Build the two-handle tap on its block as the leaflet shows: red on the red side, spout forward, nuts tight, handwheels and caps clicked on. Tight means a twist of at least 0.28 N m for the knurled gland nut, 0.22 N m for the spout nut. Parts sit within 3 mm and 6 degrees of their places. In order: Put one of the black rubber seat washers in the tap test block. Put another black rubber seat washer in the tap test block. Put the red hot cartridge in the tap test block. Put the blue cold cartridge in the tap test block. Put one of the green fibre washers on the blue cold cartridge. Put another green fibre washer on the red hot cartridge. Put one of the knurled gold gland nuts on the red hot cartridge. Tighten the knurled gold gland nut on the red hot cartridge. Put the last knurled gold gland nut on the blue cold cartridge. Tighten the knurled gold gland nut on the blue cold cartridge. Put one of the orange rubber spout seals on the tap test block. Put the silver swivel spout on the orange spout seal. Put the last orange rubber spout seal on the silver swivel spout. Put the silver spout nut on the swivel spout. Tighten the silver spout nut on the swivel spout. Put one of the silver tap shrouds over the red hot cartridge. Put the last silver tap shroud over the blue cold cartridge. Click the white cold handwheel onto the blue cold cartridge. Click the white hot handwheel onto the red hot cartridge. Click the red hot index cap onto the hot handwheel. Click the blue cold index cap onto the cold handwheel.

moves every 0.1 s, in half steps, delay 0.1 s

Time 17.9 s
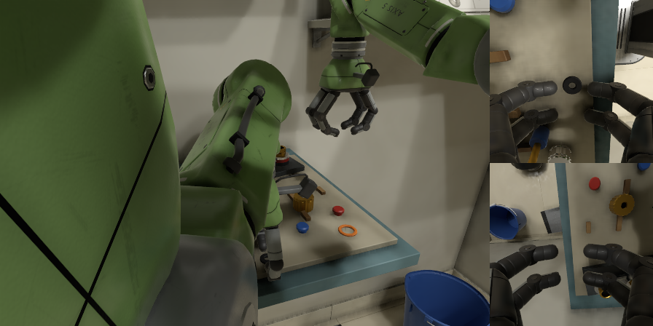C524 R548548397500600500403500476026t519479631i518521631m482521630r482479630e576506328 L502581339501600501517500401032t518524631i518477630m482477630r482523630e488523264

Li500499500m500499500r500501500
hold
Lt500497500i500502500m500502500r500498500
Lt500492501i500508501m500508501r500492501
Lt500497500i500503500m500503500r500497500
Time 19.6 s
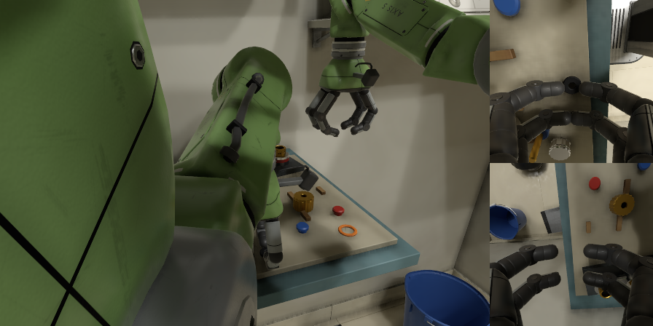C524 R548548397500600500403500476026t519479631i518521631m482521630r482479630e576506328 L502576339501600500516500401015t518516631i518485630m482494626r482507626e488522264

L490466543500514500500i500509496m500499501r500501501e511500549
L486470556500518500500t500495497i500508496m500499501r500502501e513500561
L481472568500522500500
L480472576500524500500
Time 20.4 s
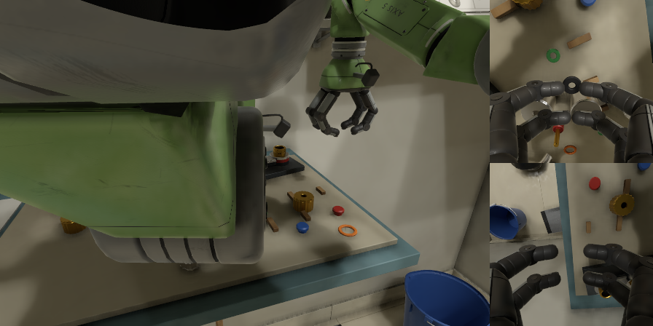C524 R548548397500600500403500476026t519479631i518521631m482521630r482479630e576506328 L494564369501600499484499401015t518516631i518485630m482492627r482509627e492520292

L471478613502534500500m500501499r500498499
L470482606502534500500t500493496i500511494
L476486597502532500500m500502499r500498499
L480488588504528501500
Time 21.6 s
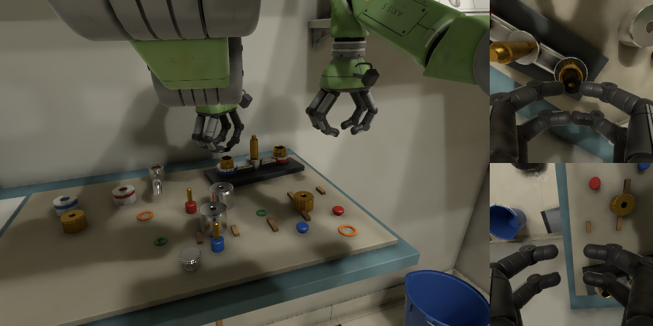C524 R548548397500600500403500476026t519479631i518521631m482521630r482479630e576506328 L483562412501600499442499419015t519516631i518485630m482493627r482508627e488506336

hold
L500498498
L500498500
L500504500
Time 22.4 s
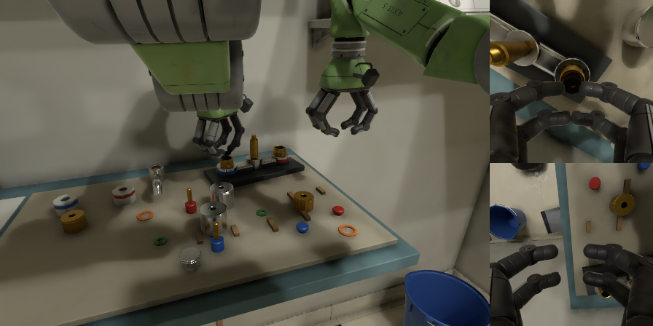C524 R548548397500600500403500476026t519479631i518521631m482521630r482479630e576505328 L484564412500600499442500419015t519516631i518485630m482492627r482508627e488507336

L502510498
hold
L500500498
hold
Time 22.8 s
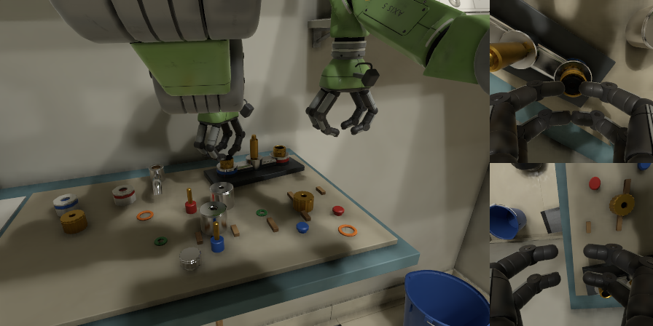C524 R548548397500600500403500476026t519479631i518521631m482521630r482479630e576505328 L484567413500600500442500419015t519516631i518485630m482493627r482508627e488508336

hold
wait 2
L501498496
L501496496
hold
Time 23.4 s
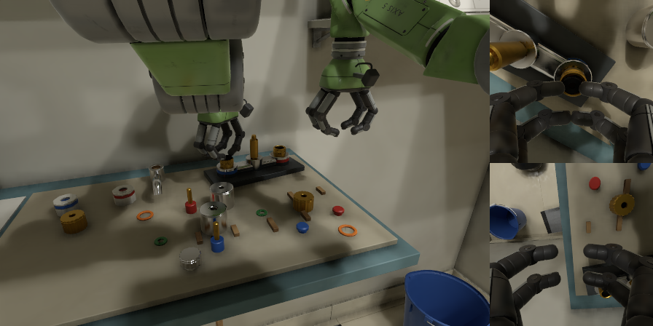C524 R548548397500600500403500476026t519479631i518521631m482521630r482479630e576505328 L484567413500600500442500419015t519516631i518485630m482493627r482508627e488508336

hold
hold
R501494496 Lt500497499i500505498
R501490492 Lt500500501i500501500
R504486476 Lt500501500i500499500m500499500r500501500
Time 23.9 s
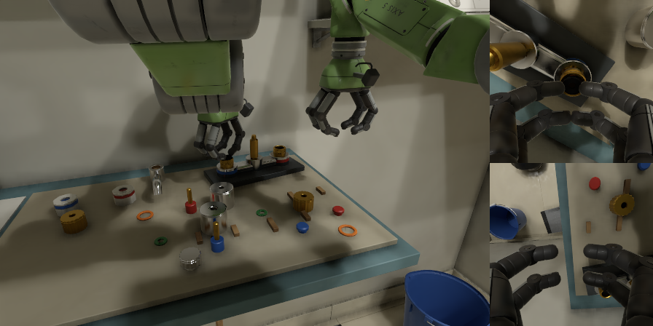C524 R548548397500600500403500476026t519479631i518521631m482521630r482479630e576505328 L484566412500600500442500419015t519516631i518485630m482493627r482508627e488508336

R508484459 Lt500502499i500498500m500498500r500502500
R511488441 Lt500503499i500497500m500496500r500504500
R513494427e523496443 Lt500506500i500493500m500489502r500510502
R518500426e524496437 L499492496t500504500i500495500m500489503r500510503
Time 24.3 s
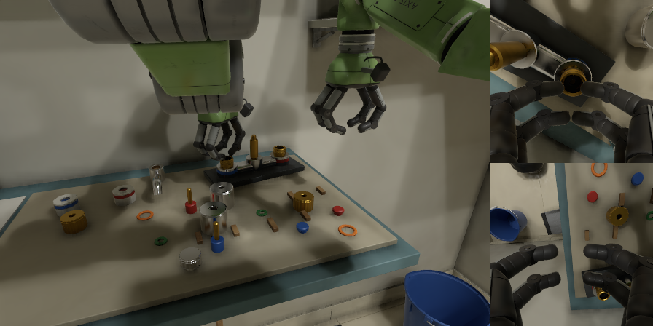C524 R549545389500600500403500476026t519479631i518521631m482521630r482479630e579505321 L484566413501600500442500419018t519518630i518483630m482491627r482509627e488508336

R516504434e523498443 L501484496i500497500m500492503r500508503e500498500
R513510450 L499474492m500496502r500505502e498506498
R511512463 L497466485500498500500m500498501
R506512479 L485470471500494500500
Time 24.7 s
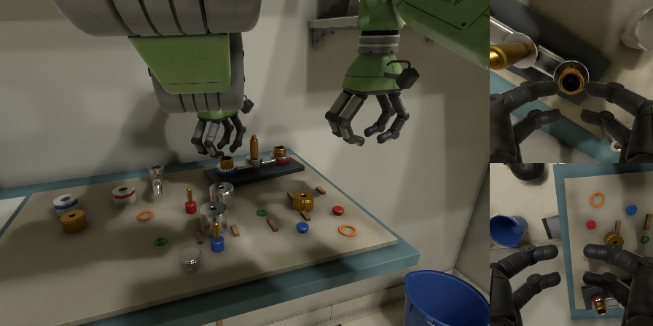C524 R553546376500600501403500476026t519479631i518521631m482521630r482479630e584505308 L484563412500600500442500419027t519522630i518479630m482480630r482520630e488507335

R502512488 L475480451500488500500
L465486426500484500500
R501500496 L460488409498482500500
L457494405498482500500
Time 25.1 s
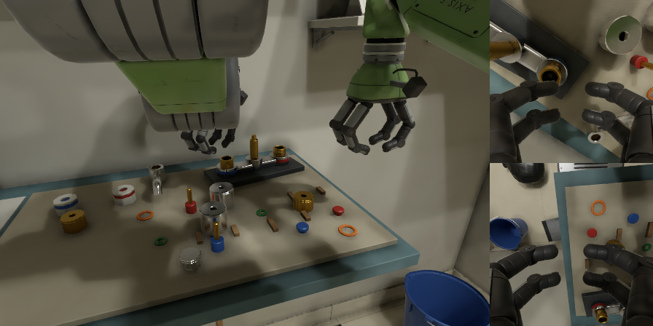C524 R554548373500600500403500476026t519479631i518521631m482521630r482479630e585506306 L479558402500600501448501414027t519522630i518479630m482479630r482521630e487511326

L459500411498482500500
L465506422498484500500
L469510435498486500500
L476516453498490500500
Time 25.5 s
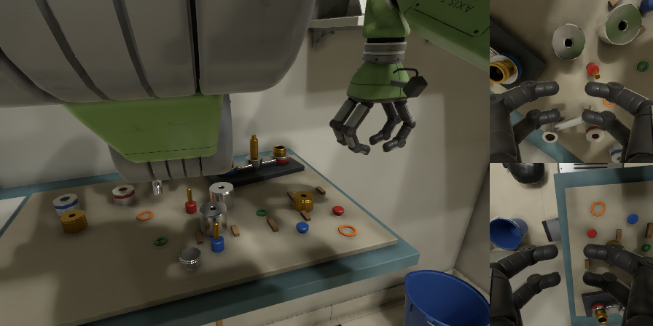C524 R554548373500600500403500476026t519479631i518521631m482521630r482479630e585506306 L471558383501600501460501408027t519522630i518479630m482479630r482521630e485516310

L484522467498494500500
R500500498 L493522482
L498516491498498502500
L498508498
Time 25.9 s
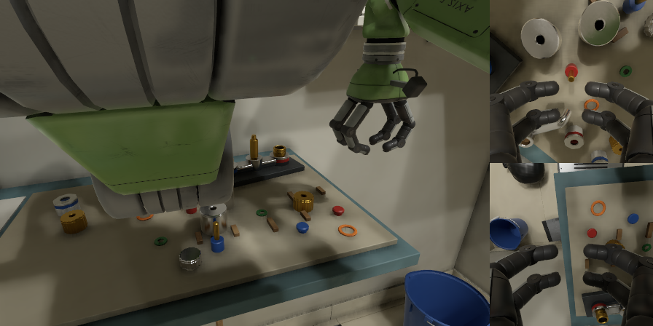C524 R554548373500600500403500476026t519479631i518521631m482521630r482479630e585506306 L467562376501600501464501407027t519522630i518479630m482479630r482521630e485519304

hold
hold
hold
L500506498
L500514500
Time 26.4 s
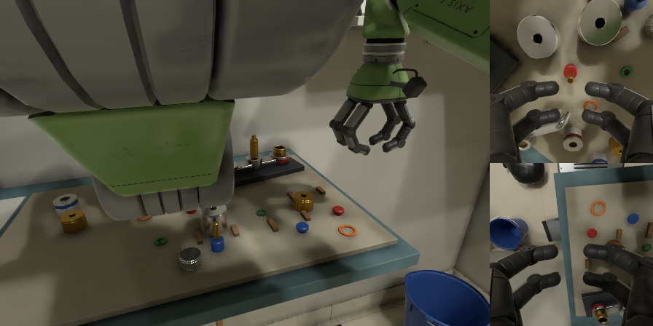C524 R554548373500600500403500476026t519479631i518521631m482521630r482479630e585506306 L467563376500600500465500406027t519522630i518479630m482479630r482521630e485519304

L500526500
L500534500
L500534498
L501526496
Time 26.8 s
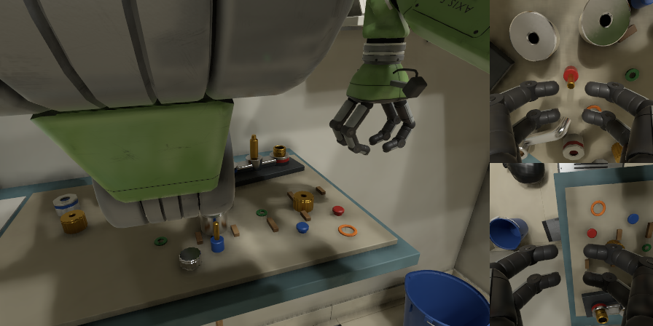C524 R554548373500600500403500476026t519479631i518521631m482521630r482479630e585506306 L467569376500600499465500406027t519522630i518479630m482479630r482521630e485521304

L501518496
L499512496
hold
hold
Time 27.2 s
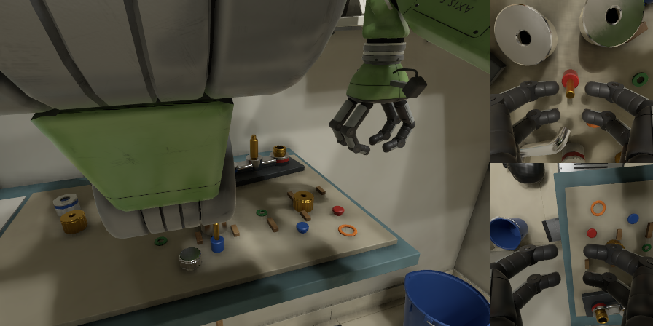C524 R554548373500600500403500476026t519479631i518521631m482521630r482479630e585506306 L467573376500600500465500406027t519522630i518479630m482479630r482521630e485523303

hold
Lt500494500i500505500m500505500r500495500
L500500500
Li500505500r500495500
Lt500497500i500505500m500505500r500495500
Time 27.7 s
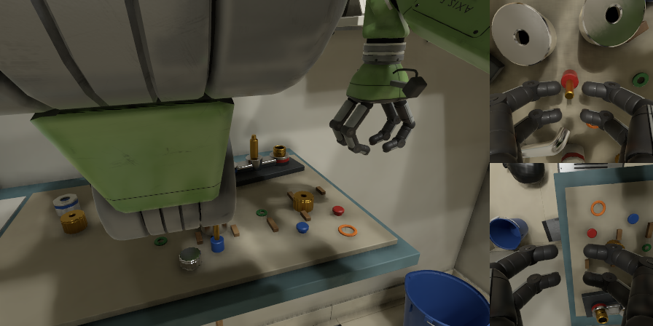C524 R554548373500600500403500476026t519479631i518521631m482521630r482479630e585506306 L467573376500600500465500406019t519517630i518482630m482483630r482518630e485523303

Li500505500r500495500
Lt500497500i500505500m500505500r500495500
Lt500497500i500504500m500504500
Lt500496500
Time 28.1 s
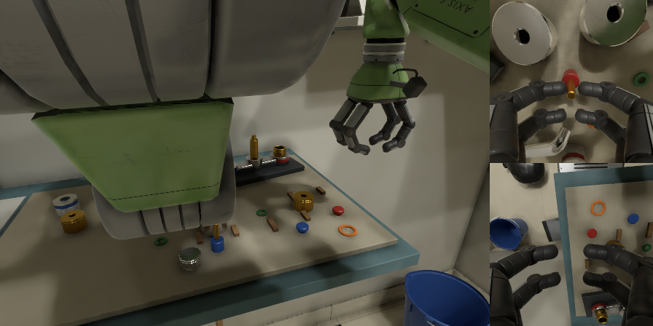C524 R554548373500600500403500476026t519479631i518521631m482521630r482479630e585506306 L467573376500600500465500406010t519514630i518488630m482488630r482512630e485523303

L502494498t500498499i500504498m500504498r500496498
L502490498t500493495i500513492m500512493r500488493
L502482500t500489492i500519487m500517488r500482488e499502506
L502474500t500491494i500515490m500512492r500487492
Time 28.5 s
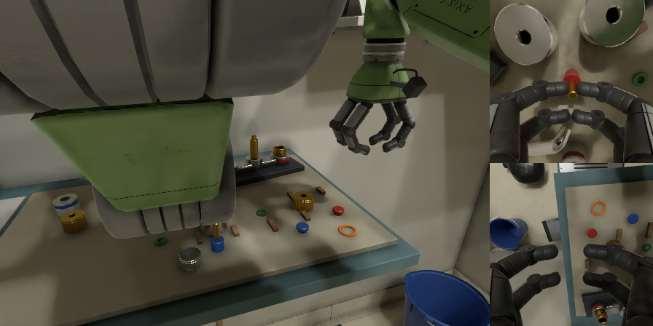C524 R554548373500600500403500476026t519479631i518521631m482521630r482479630e585506306 L467573376500600500465500406005t519511630i518491630m482494628r482507628e485522303

L507462505500498500500t500491495i500514492m500511494r500489494
L514456511500494500500t500493497i500512494m500509496r500491496
L527454521500492500500t500494497i500510495m500507497r500493497
L539456532500488500500t500496498i500508496m500505498r500495498
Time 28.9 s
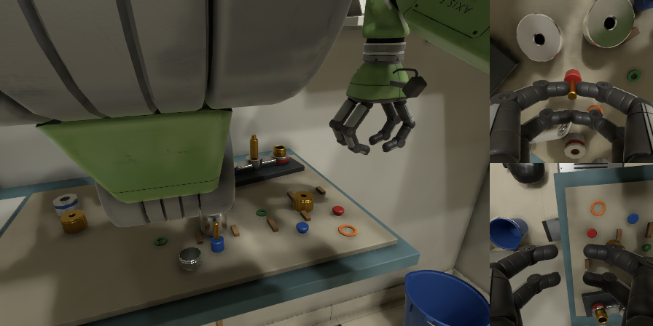C524 R554548373500600500403500476026t519479631i518521631m482521630r482479630e585506306 L468566378500600500467500406004t519511630i518491630m482494628r482506629e485521305

L549458542500484500500t500497498i500506497m500503498r500497498
L558460549500480498500t500498499i500504498m500501499r500498499
L566460561500476498500t500499499i500503499m500501500r500499500
L574462573500474500500i500502499m500500501r500500501
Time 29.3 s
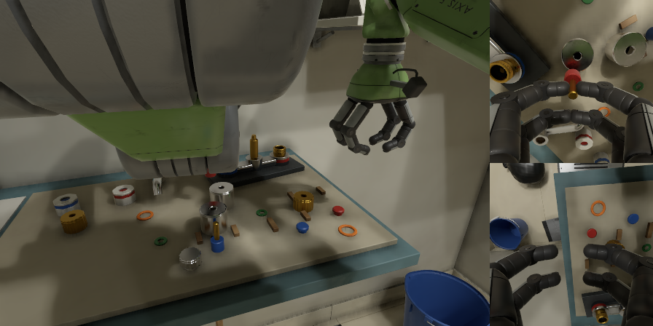C524 R554548373500600500403500476026t519479631i518521631m482521630r482479630e585506306 L478557387500600500478500402005t519511630i518491630m482494629r482506629e487514313

L579466578500472500500t500499499
L583472578502470498500i500502499m500499500r500501500
L585478579502470498500t500499500
L584482576502472500500
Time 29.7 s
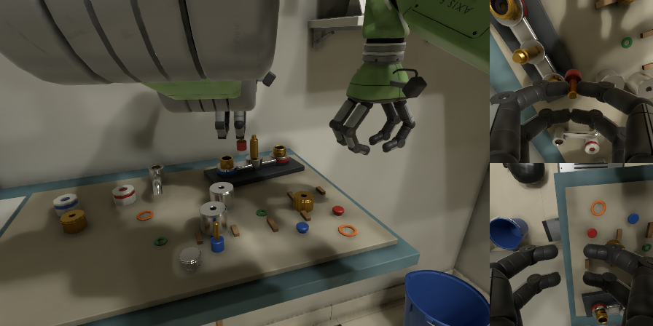C524 R554548373500600500403500476026t519479631i518521631m482521630r482479630e585506306 L494550403500600499498499400006t519512630i518490631m482492630r482507630e492504329

L573488566502474500500t500498499m500501499r500499499
L563498554504478499500i500503498m500502499r500498499
L551510544504482499500t500497498i500504498
L539520532504486499500m500502499r500498499
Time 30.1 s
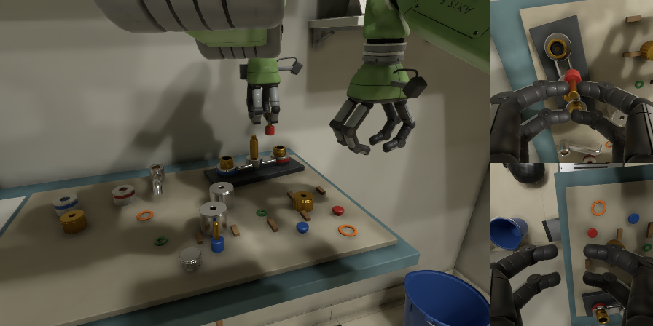C524 R554548373500600500403500476026t519479631i518521631m482521630r482479630e585506306 L510548418500600499518499402006t519512631i518491631m482492629r482507630e500493343

L523530518502492498500
L511534508502496498500
L502526502
L498516500
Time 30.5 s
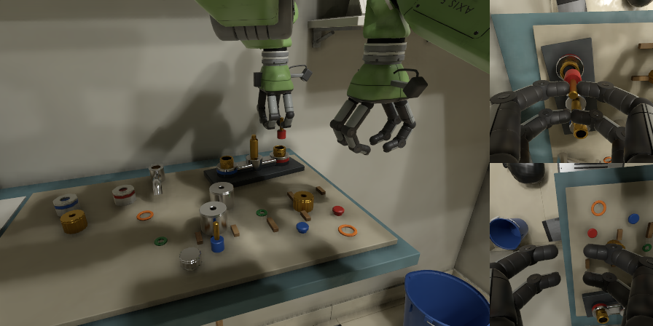C524 R554548373500600500403500476026t519479631i518521631m482521630r482479630e585506306 L517554423500600499525499403005t519512630i518491630m482493629r482507629e503489348

L496506497
hold
hold
hold
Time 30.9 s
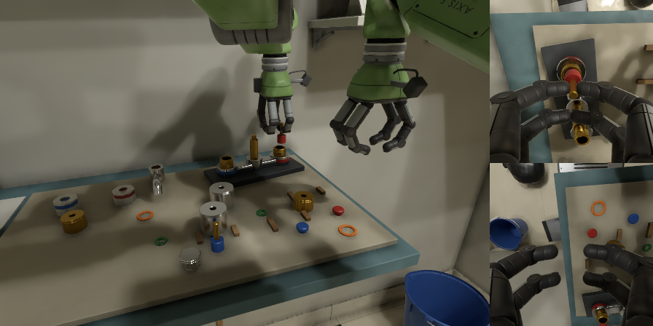C524 R554548373500600500403500476026t519479631i518521631m482521630r482479630e585506306 L517556424501600500525500403005t519512630i518491630m482493629r482507629e503490348

hold
hold
hold
L496498497
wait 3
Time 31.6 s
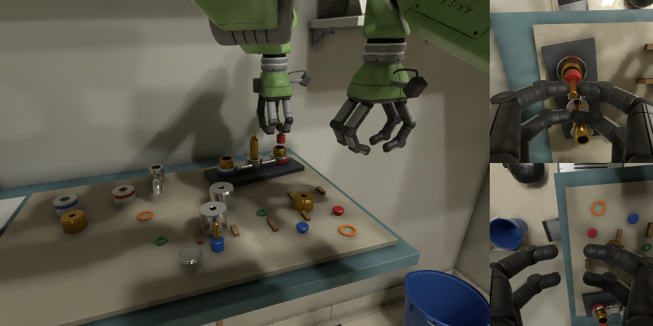C524 R554548373500600500403500476026t519479631i518521631m482521630r482479630e585506306 L516556424501600500525500403005t519512630i518491630m482493629r482507629e503490348

L499502496
L497506495
L495512495
L494516497
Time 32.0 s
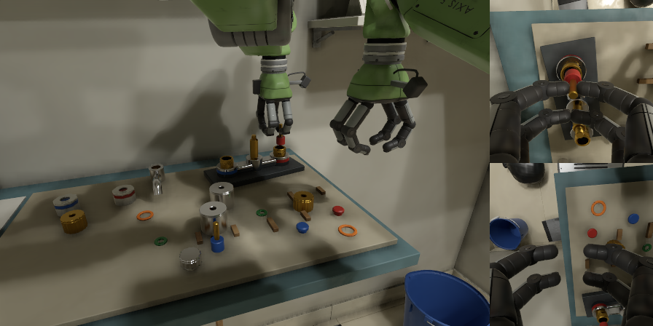C524 R554548373500600500403500476026t519479631i518521631m482521630r482479630e585506306 L516557424501600500525500403005t519512630i518491630m482493629r482507629e503491348

L496518497
L498516498
L498512498
L498506498
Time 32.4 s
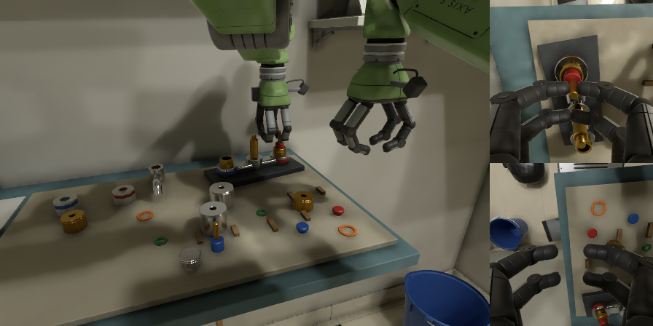C524 R554548373500600500403500476026t519479631i518521631m482521630r482479630e585506306 L515562423501600500525500403005t519512630i518491630m482493629r482507629e503491348

hold
hold
Lt499497499i501505498m500503499r500497499
Li501505498
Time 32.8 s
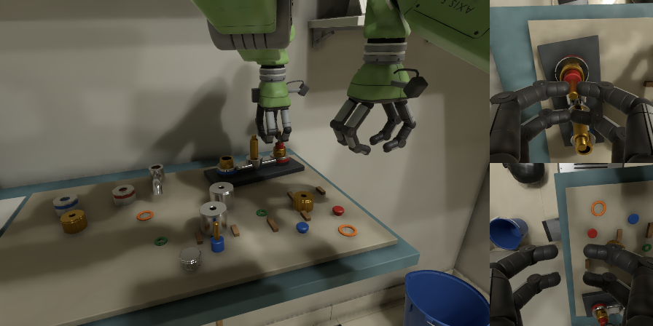C524 R554548373500600500403500476026t519479631i518521631m482521630r482479630e585506306 L515562424501600500525500403005t519512630i518491630m482493629r482506629e503492348

Li501504498m500502499r500498499
R499494494 Lt500499500i500501500m500501500r500499500
R498490487 Lt501501500i500499500m500499500r500501500
R496488475 Lt501502500i500499500m500498500r500502500
